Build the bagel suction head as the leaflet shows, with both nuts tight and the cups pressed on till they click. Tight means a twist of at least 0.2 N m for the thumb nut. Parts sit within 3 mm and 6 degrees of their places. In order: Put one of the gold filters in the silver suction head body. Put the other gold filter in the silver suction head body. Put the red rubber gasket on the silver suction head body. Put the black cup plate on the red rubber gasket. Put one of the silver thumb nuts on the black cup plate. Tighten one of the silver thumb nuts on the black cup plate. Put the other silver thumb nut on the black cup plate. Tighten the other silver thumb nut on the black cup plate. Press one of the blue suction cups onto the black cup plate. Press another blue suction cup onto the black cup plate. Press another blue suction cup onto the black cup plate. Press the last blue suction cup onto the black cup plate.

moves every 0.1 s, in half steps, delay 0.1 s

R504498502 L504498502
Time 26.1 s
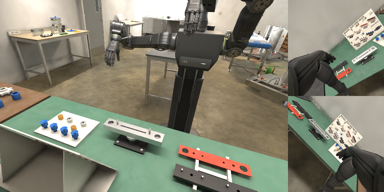C530 R461571472500600500475500403081t513490603i518589604m503589605r489590602l476588586e473561561 L543519417500600500525500597081t513510603i518411604m503410605r489410602l476412586e624485451

hold
Ri501500500r500491501l500498501
Rm501500500r500464495l502480506
Ri502500500m502500500r502447472l505455497
Rr502459456l506450473
Rr502482464l503470461
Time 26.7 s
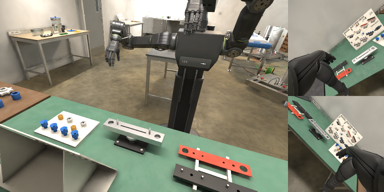C530 R461571472500600500475500403081t513490603i519589604m504589605r490551594l479563591e473561561 L543519416500600500525500597081t513510603i518411604m503410605r489410602l476412586e624485451

Rl502491470
Rr500500496l500500487
Rr500501496
hold
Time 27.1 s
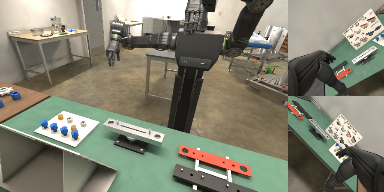C530 R461571472500600500475500403081t513489603i520589604m505589605r491533559l482532552e473561561 L543519416500600500525500597081t513510603i518411604m503410605r489410602l476412586e624485451

Rr500500498 Li501500500r500509501l500502501
Lm501500500r500536496l502520506
Li502500500m502500500r502553473l505545497
Lr502542457l506550473
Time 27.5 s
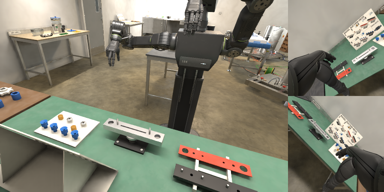C530 R461571472500600500475500403081t513489603i520589604m505589605r492534556l482532551e473561561 L543519416500600500525500597081t513510603i518411604m504410605r489425603l477419589e624485451

Lr502518463l503530461
Ll502509470
Ll500500487
Lr500499496
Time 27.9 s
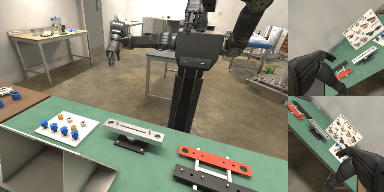C530 R461571472500600500475500403081t513489603i520589604m505589605r492534556l482532551e473561561 L543519416500600500525500597081t513511603i520411604m505410605r491467559l482468554e624485451

B503497499
Lr500500498 B511490495
B522480490
B532471486
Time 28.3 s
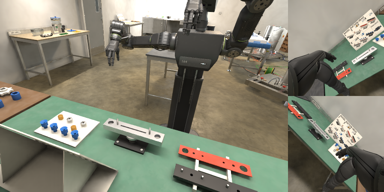C530 R459571472500600500474500403081t513489603i520589604m505589605r492534556l482532551e471561560 L541518416500600500526500597081t513511603i520411604m505410605r491466556l482468551e621485450

R490506493 B540465483
B544461481
B545460480
B542462481
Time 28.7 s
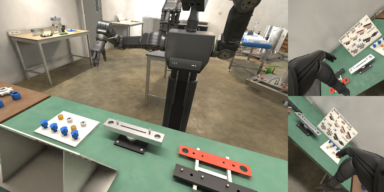C530 R438572466500600500470500405081t513489603i520589604m505589605r492534556l482532551e455561554 L516519406500600500530500595081t513511603i520411604m505410605r492466555l482468551e600485437

B537467484
L510496507 B529474488
B519483492
hold
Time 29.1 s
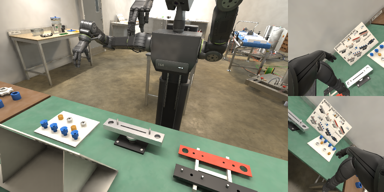C530 R416572462501600500465500406081t513489603i520589604m505589605r492534556l482532551e439561549 L492519398500600500535500594081t513511603i520411604m505410605r492466555l482468551e578485425

hold
hold
B500500500
R493506495499500497500
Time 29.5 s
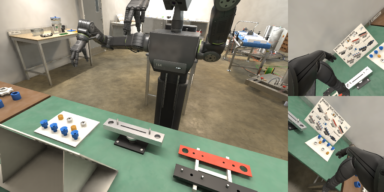C530 R416571462500600500465500407081t513489603i520589604m505589605r492534556l482532551e437561549 L491518398500600500536500593081t513511603i520411604m505410605r492466555l482468551e576485423

R492512488e496506494
R498514484496502494500e494514489
R504514480494502493500e492520483
R503518473493502491500e490524478
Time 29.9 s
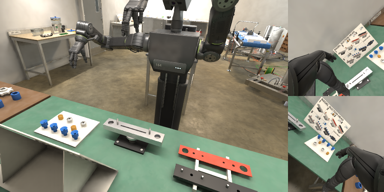C530 R414573460502600499464500407081t513489603i520589604m505589605r492534556l482532551e436562548 L489519397500600500536500593081t513511603i520411604m505410605r492466555l482468551e575485423

R501526463492502488500e488526473
R499532452491502485500e485528465
R500536444491502485500e484530461
R505538437493500486500e482528455
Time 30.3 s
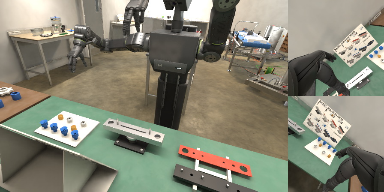C530 R414577454510599495463499407081t513489603i520589604m505589605r492534556l482532551e434566543 L490519398500600500536500593081t513511603i520411604m505410605r492467555l482468551e575486423

R508538431493500486500e480526450
R510538426495500487500e478524445
R512536422496500489500e478520440
R512536420497500492500e479514439
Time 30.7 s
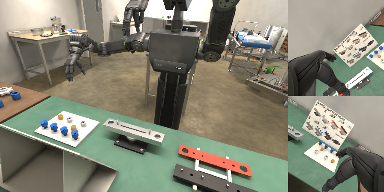C530 R415585440520598492463499407081t513489603i520589604m505589605r492534556l482532551e429571531 L490519398500600500536500593081t513511603i520411604m505410605r492466555l482468551e575485423

R512536420498500495500e479508439
R509534423499502497500e480500439
R505530428502502501500e480494441
R500528435503504503500e482488445
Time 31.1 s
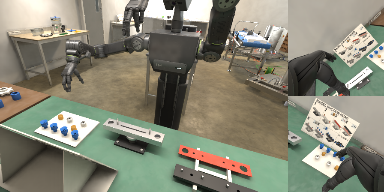C530 R417591427523597492463501407081t513489603i520589604m505589605r492534556l482532551e426571523 L490519398500600500536500593081t513511603i520411604m505410605r492466555l482468551e575485423

R494526443503504508500e483482449
R486524451502506510500e484476456
R481522459503508512500e486470461
R472518468505510513500e488468467
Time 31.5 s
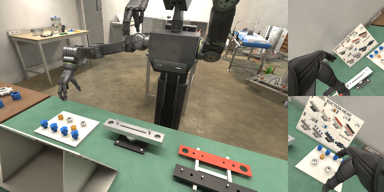C530 R415597416520598494461503408081t513489603i520589604m505589605r492534556l482532551e423568514 L490519398500600500536500593081t513511603i520411604m505410605r492466555l482468551e575485423

R466514479504510515500e490466474
R462512486504510515500e492468479
R459510493504510515500e492470483
R460506498505510513500e493472486
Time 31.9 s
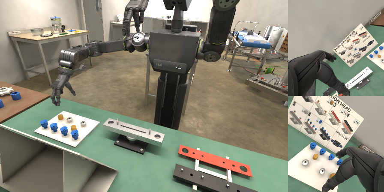C530 R409600411512599497455502411081t513489603i520589604m505589605r492534556l482532551e421563509 L490519398500600500536500593081t513511603i520411604m505410605r492466555l482468551e575485423

R460504502503510512500e495476491
R463502504502510512500e496480494
R469502506502508510500e498482495
R475500507503506508500e499488497
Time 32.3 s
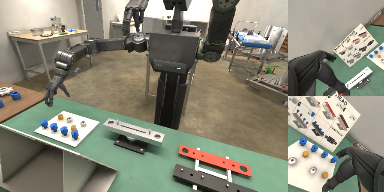C530 R401602411504600499450501414081t513489603i520589604m505589605r492534556l482532551e420558507 L490519398500600500536500593081t513511603i520411604m505410605r492466555l482468551e575485423

R484498506502504505500e499492497
R491500505e499496497
hold
hold
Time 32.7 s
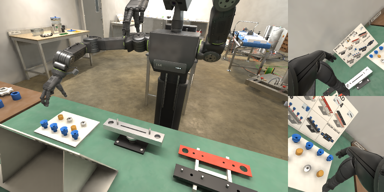C530 R397602412501600500447501415081t513489603i520589604m505589605r492534556l482532551e420556507 L490519398500600500536500593081t513511603i520411604m505410605r492466555l482468551e575485423

hold
hold
hold
R504496502
hold
R506496502
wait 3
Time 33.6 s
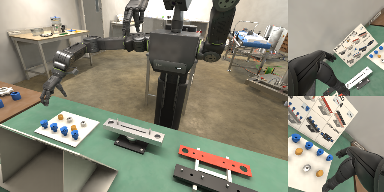C530 R397602412500600500447500415081t513489603i520589604m505589605r492534556l482532551e420556507 L490519398500600500536500593081t513511603i520411604m505410605r492466555l482468551e575485423

R502508501t500504501i500494501m500496500 L512512497t500496501i500506501m500504500e507494503
R502520501t500509501i500488501m500491500 L524526491t500491501i500508501m500509500e519488506
R502536501499500502500t500511501i500486501m500488500 L540544482m500505500e536488502
R502548501t500513500i500489500m500488500 L555556474t500494500i500504500m500505500e548494490
R501556503t500512500i500489500m500488500 L569572466t500495501i500503500m500503500l501499499e560504476
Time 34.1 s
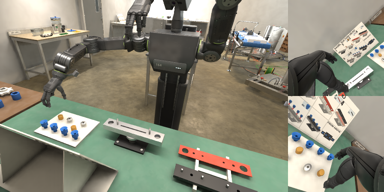C530 R397605412500600500447500415068t513498605i520577606m505581605r492534556l482532551e420556507 L493523396500600500536500593072t513503604i520419605m505417605r492467555l482468551e578484424

R501558503t500512500i500491500m500488500 L581582463t500481501i500510501m500511500r500499498l501499498e568510468
R502546501t500506500i500498500m500497500l501501499 L588592462t500497500i500501500m500501500r500499500l501500500e573516466
R504530502t501520497i499491499m500491498r500500498l501501498 L590594463t500505499m500499500r500500501l500500501e573520468
R504514502t500502500i500498500m500497500r500501500l501500500 L590594463l500500501e568524468
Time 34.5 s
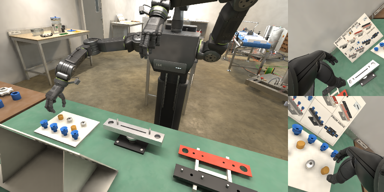C530 R397615412500600500447500415043t513512605i520566606m505568605r492534556l482532550e420559506 L506537389500600500536500593053t513491605i520426606m505424605r492466554l482467549e591485420

R504506502t501512498i500492499m500491499r500500499l500500499 L590592463e567532466
Rt499493501i501503500m500501501r500500501l500500501 L588592457i500499500e570550454
L585594454e567558450
L583594455e568570449
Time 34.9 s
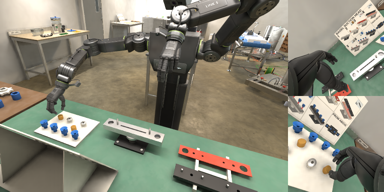C530 R397618412500600500447500415026t513522604i520560605m505561605r492534555l482533549e420559506 L522554382500600500536500593066t513500604i520422605m505421605r492466556l482467550e604490413

Rt500497500 L581594459e573586447
L583594459e580604450
L584594458e583612459
L587596459e583610475
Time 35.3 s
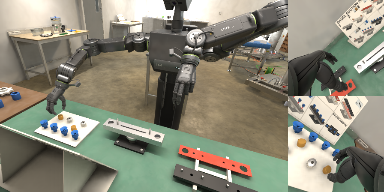C530 R397618412500600500447500415038t512514604i520565605m505564605r492534556l482533550e420559506 L536571374500600500536500593066t513500604i520421605m505421605r492466556l482467550e618505404

L586596461e582608487
L586596463e574598499
L584598462e568594510
L584598462e562584518
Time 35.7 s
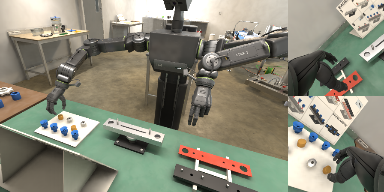C530 R397618412500600500447500415038t512514604i520565605m505564605r492534556l482533550e420559506 L551589367500600500536500593066t513500604i520421605m505421605r492466556l482467550e633525401

L586598463e560582523
L583596464
L577596468
L562584472e527548518
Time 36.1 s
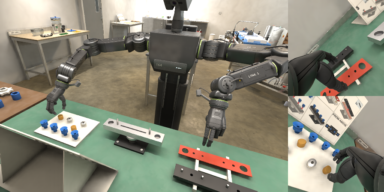C530 R397617412500600500447500415038t512514604i520565605m505564605r492534556l482533550e420559506 L566606360500600501536500593066t513500604i520421605m505421605r492466556l482467550e643539405

L545566476
L529544484
L517526492
hold
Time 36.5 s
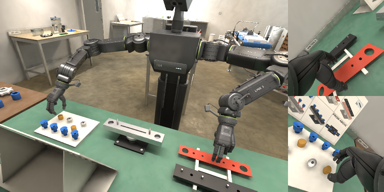C530 R397618412500600500447500415038t512514604i520565605m505564605r492534556l482533550e420560506 L575620355500600500536500593066t513500604i520421605m505421605r492466556l482467550e647546407

hold
hold
L500498500499500502500
hold
hold
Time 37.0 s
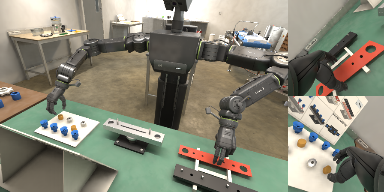C530 R397618412500600500447500415038t512514604i520565605m505564605r492534556l482533550e420560506 L576621355500600500536500593066t513500604i520421605m505421605r492466556l482467550e647547408

R499498502
hold
hold
hold
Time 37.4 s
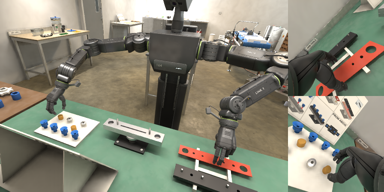C530 R397618412500600500447500415038t512514604i520565605m505564605r492534556l482533550e420560506 L576621354499600500536500593066t513500604i520421605m505421605r492466556l482467550e647547408

R504510502
R504522502500502500500
R504530502
R502530501
R500528500
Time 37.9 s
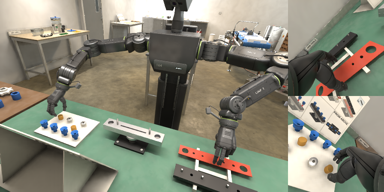C530 R397622412500600500447500415038t512514604i520565605m505564605r492534556l482533550e420561505 L576621354499600500536500593066t513500604i520421605m505421605r492466556l482467550e647547408

R500524500
R500514500
hold
hold
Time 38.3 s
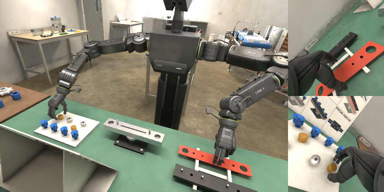C530 R397625412500600500446500416038t512514604i520565605m505564605r492534556l482533550e421563504 L576621354499600500536500593066t513500604i520421605m505421605r492466556l482467550e647547408

hold
Rt500503500i500497500m500497500
Rt500509500i500492500m500491500
Rt500512500i500488500m500489500
R502500501t500505499i499498499m500498499
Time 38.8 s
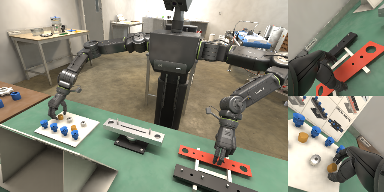C530 R397626412500600500446500416031t513517604i520561605m505561605r492534556l482533550e421563504 L576621354499600500536500593066t513500604i520421605m505421605r492466556l482467550e647547408

Rt500499500i500499500m500498500
Rt500501500i500498500m500497500
Rt501509498i499493499m500493498r500500498l500500499
R501498503t502517495i499491498m500491497l500500498
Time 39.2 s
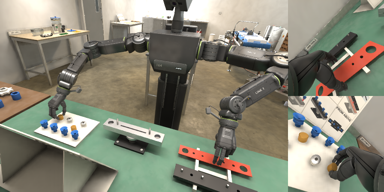C530 R397626412500600500446500416021t512522604i520556605m505555606r492534556l482533550e421563504 L576621354499600500536500593066t513500604i520421605m505421605r492466556l482467550e647547408

Rt502519494i499491497m500491496r500500497
Ri499491497l501500498
Rm499491496r500500498l501501498
Rr500500498
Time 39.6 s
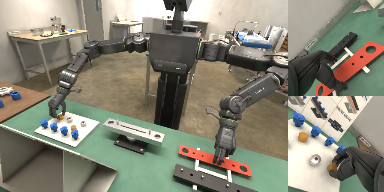C530 R397626412500600500446500416017t513524604i520554605m506553605r492534553l482533548e421563504 L576621354499600500536500593066t513500604i520421605m505421605r492466556l482467550e647547408

Rr500500498l500500498
R504498502
R504496502t501518494m500492497r500500498l500500498
R508484501
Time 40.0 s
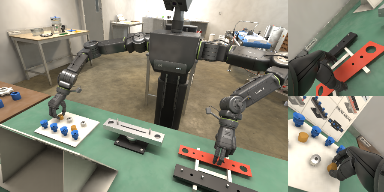C530 R397626412500600500446500416016t513524604i520554605m505553605r492534551l482533546e421563504 L576621354499600500536500593066t513500604i520421605m505421605r492466556l482467550e647547408

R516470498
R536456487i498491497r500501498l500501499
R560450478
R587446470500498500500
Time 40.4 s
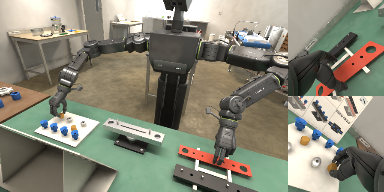C530 R400622411500600500446500416016t512524604i520554605m505553605r492534549l482534544e420562505 L576621354499600500536500593066t513500604i520421605m505421605r492466556l482467550e647547408

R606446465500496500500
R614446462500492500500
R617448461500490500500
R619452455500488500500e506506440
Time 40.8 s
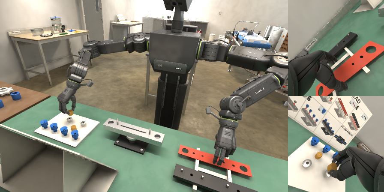C530 R417612405499600500448500414016t512524604i520554605m505553605r492535548l482535544e420562501 L576621354499600500536500593066t513500604i520421605m505421605r492466556l482467550e647547408

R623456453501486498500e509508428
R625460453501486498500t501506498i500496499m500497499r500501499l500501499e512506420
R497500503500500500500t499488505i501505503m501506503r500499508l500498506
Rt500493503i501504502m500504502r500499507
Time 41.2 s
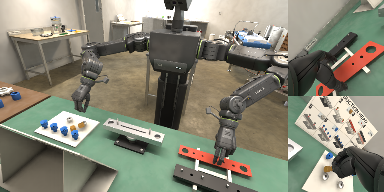C530 R439604397500600500455500411000t513539600i519546603m505545602r492535547l482535543e422563489 L576621354499600500536500593066t513500604i520421605m505421605r492466556l482467550e647546407

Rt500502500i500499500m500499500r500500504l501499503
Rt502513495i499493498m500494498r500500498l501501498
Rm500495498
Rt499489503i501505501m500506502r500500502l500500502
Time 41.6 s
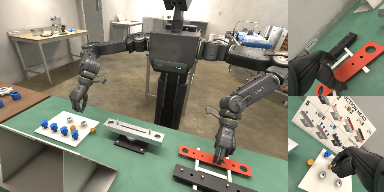C530 R432606399499600500453499412000t513538601i519547604m505546603r492534553l482533547e421563493 L576621355499600500536500593066t513500604i520421605m505421605r492466556l482467550e647546408

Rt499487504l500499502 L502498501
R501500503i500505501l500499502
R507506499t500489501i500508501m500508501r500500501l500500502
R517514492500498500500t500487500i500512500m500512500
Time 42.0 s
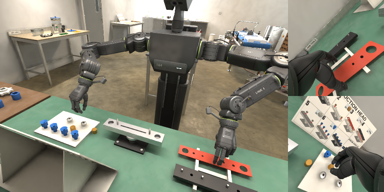C530 R433606399499600500453500412011t513528604i520551605m505551605r492534555l482533549e421563493 L576621354499600500536500593066t513500604i520421605m505421605r492466556l482467550e647546408

R534528482500492500500t500488500i500511500m500511500l500500501
R546540474500488500500
R553546473500486500500
R551544472500488500500
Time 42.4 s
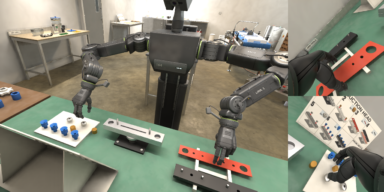C530 R437611396499600500456500410036t513515604i520563605m505564605r492534555l482533550e422565489 L576621354499600500536500593066t513500604i520421605m505421605r492466556l482467550e647546408

R543534477
R530522485498496499500
R518510493
hold
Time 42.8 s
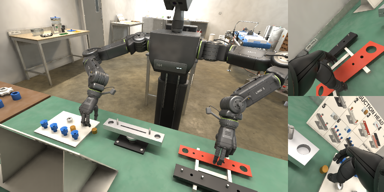C530 R445618392500600500461500408038t513514604i520564605m505564605r492534555l482533550e425570484 L576621354499600500536500593066t513500604i520421605m505421605r492466556l482467550e647546408

hold
hold
R501512503
R502526501
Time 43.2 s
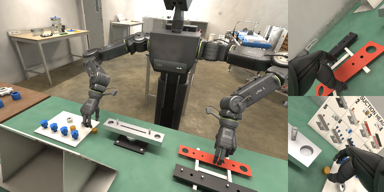C530 R446618391500600500462500408038t513514604i520564605m505564605r492534555l482533550e425570483 L576621354499600500536500593066t513500604i520421605m505421605r492466556l482467550e647546408

R504536502
R504536502500498500500
R503536503
R499532502
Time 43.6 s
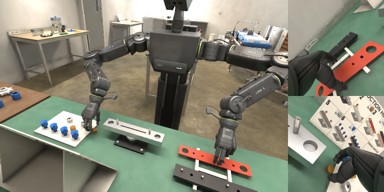C530 R447624391500600500462500407038t513514604i520564605m505564605r492534555l482533550e426573483 L576621354499600500536500593066t513500604i520421605m505421605r492466556l482467550e647546408

R499522502
hold
hold
hold
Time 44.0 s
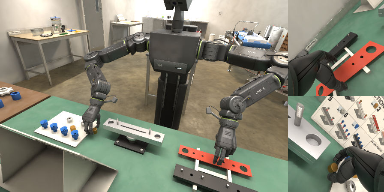C530 R447628391500600500462500407038t513514604i520564605m505564605r492534555l482533550e427575483 L576621354499600500536500593066t513500604i520421605m505421605r492466556l482467550e647546408

Rt500504500i500498500m500497500
Rt500509500i500492500m500492500
Rt500512500i500488500m500489500
R501498503t500504500i500498500m500498500
Ri500499500m500499500
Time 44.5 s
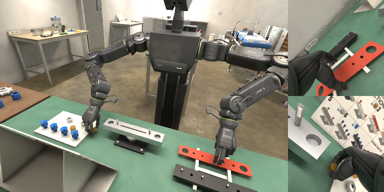C530 R447628391500600500462500407020t513523604i520555605m505556605r492534555l482533550e427575483 L576621354499600500536500593066t513500604i520421605m505421605r492466556l482467550e647546408

Rt500502499i500498499m500497499
Rt501510497i499493498m500493498r500500499l500500498
R499498502t502517495i499490498m500491497r500500497
Rt502518495i499491498m500491497l501500498
R501498503r500500498l501500498
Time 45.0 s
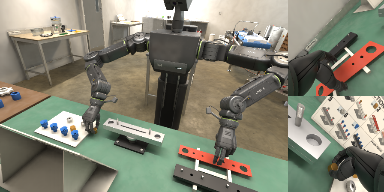C530 R447628391500600500462500407017t513524604i520554605m505555605r492534554l482533549e427575483 L576621354499600500536500593066t513500604i520421605m505421605r492466556l482467550e647546408

Rt501517494i498491497m500491496r500500498
R503498503r500500498l500500498
Rr500500498l500500498
R502498501
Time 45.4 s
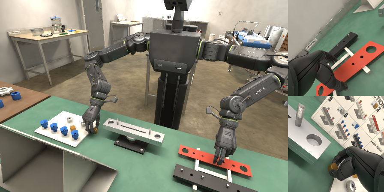C530 R447628391500600500462500407017t513525604i520554605m506554605r492534551l483533547e426575483 L576621354499600500536500593066t513500604i520421605m505421605r492466556l482467550e647546408

R502496501r500500498l500500498
R502484501
R504466502
R507442503r499501499l500501499
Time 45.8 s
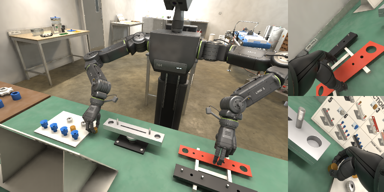C530 R447626391500600500462500407017t513525604i520554605m506554605r492533549l482533544e426574483 L576621354499600500536500593066t513500604i520421605m505421605r492466556l482467550e647546408

R516424503
R535406495500498500500e497468477
R553394488500496500500e500456459
R573398477501492498500m499491497r500501499l500501499e505442439
